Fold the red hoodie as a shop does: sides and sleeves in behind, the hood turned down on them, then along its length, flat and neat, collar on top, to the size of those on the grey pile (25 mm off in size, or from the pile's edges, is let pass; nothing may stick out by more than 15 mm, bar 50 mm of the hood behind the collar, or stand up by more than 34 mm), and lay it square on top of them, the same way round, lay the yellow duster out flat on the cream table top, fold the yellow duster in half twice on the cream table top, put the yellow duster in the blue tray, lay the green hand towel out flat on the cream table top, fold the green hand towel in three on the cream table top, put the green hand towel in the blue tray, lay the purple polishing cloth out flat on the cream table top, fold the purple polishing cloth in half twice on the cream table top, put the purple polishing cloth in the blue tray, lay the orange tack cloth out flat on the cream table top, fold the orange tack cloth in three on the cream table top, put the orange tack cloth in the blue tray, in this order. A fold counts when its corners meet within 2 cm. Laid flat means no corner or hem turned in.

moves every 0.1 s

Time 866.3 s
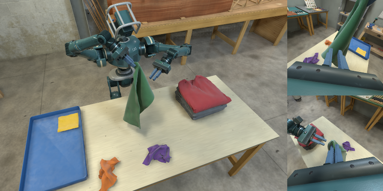C544 R490640452572564475476489404003e390640496 L514670461439540431426503567022e585676558

R500499500 L499500500499501502500
L501501500
R501499501 L501501500500501501500
L501502501499502502500
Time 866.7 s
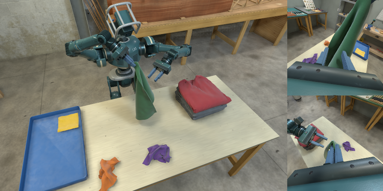C544 R490640453573564475476489404003e390640496 L514671461437538432427502568042e585677558

R500499500 L505511507498502503500
L510520514498501503500
L512522517497501503500
L512523517497501503500
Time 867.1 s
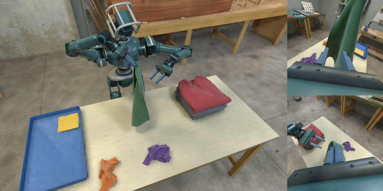C544 R490640453573564475476489404003e390640496 L518678466435533432428501570042e589684565

L512524517497501504500
L512524517497501504500
R500499500 L513523516497501503500
L513522516497501503500
